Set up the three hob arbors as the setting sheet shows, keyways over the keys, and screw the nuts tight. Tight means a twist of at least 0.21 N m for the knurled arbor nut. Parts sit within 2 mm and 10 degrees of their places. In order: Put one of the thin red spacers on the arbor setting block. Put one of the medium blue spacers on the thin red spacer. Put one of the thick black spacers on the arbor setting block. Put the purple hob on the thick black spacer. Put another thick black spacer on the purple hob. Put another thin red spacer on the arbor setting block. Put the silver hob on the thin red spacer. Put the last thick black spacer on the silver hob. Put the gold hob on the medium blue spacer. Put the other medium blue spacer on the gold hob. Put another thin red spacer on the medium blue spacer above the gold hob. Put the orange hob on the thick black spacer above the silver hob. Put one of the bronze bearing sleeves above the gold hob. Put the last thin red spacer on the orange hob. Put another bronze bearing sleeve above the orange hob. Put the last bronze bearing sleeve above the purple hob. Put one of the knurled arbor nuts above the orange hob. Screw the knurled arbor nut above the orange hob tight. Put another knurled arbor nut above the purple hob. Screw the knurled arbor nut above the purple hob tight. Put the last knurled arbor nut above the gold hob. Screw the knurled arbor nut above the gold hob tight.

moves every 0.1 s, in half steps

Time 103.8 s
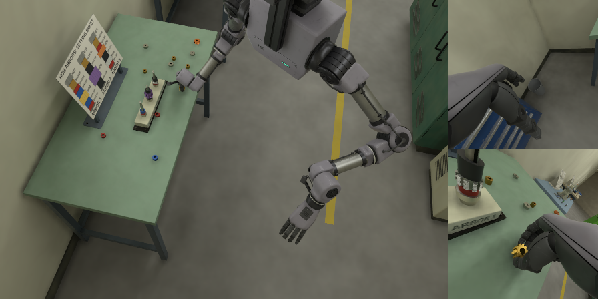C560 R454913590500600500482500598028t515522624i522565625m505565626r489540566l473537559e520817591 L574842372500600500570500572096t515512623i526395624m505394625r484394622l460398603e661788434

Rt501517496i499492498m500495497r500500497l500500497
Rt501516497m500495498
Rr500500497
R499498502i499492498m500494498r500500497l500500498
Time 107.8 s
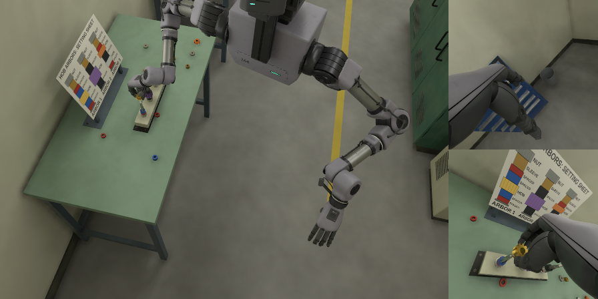C560 R409867537500600500415500552025t514525624i522564626m505566625r488543555l472540551e454779592 L597842369500600500547500588096t515512623i526395624m505394625r484394622l460398603e663788452

hold
hold
hold
hold
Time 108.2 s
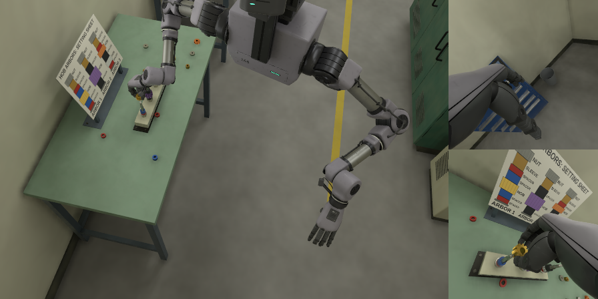C560 R408867537500600500415500552025t515525624i522564626m505565625r488543555l472540551e455780592 L597842369500600500547500588096t515512623i526395624m505394625r484394622l460398603e663788452

R500504500500502500500
R498512499500504500500
R499516497500506500500
R501516498
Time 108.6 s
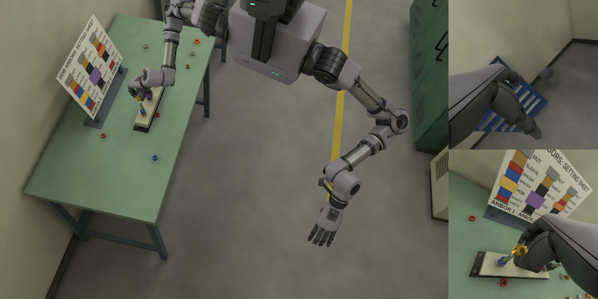C560 R408869537500600500416500554025t515525624i522564626m505565625r488543555l472540551e458784591 L597842369500600500547500588096t515512623i526395624m505394625r484394622l460398603e663788452

R500516500
R499518502
R500520500
R500522500
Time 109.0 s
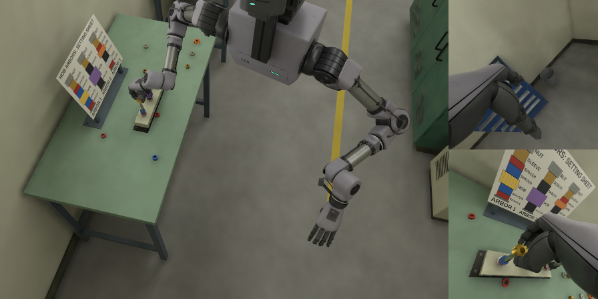C560 R408873537500600500417500555025t515525624i522564626m505565625r488543555l472540551e463790590 L597842369500600500547500588096t515512623i526395624m505394625r484394622l460398603e663788452

R501526498
R500530500
R500534500
R500532500
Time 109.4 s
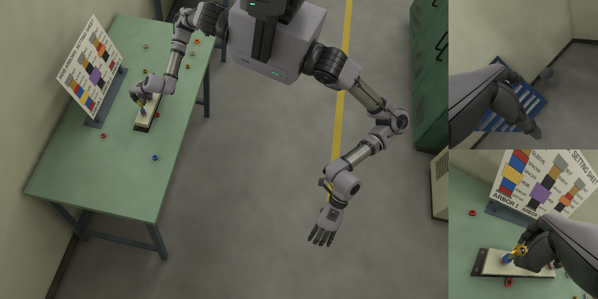C560 R408879537500600500417500555025t515525624i522564626m505565625r488543555l472540551e469797587 L597842369500600500547500588096t515512623i526395624m505394625r484394622l460398603e663788452

R502532501
R500532500
R500534500
R500532500
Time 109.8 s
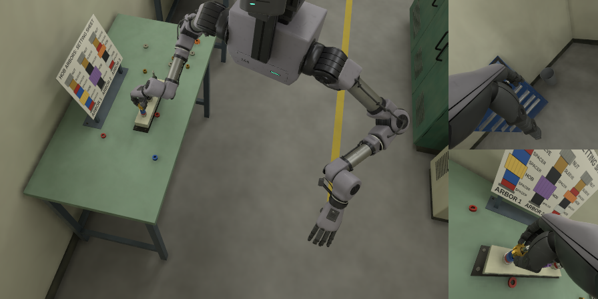C560 R408886537500600500416500555025t515525624i522564626m505565625r488543555l472540551e473802583 L597842369500600500547500588096t515512623i526395624m505394625r484394622l460398603e663788452

R500526500
R500520500
R500514500
R500510500
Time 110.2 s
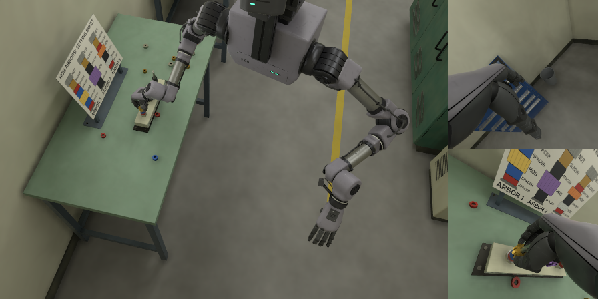C560 R408891537500600500416500555025t515525624i522564626m505565625r488543555l472540551e475805580 L597842369500600500547500588096t515512623i526395624m505394625r484394622l460398603e663788452

hold
hold
R500500500
hold
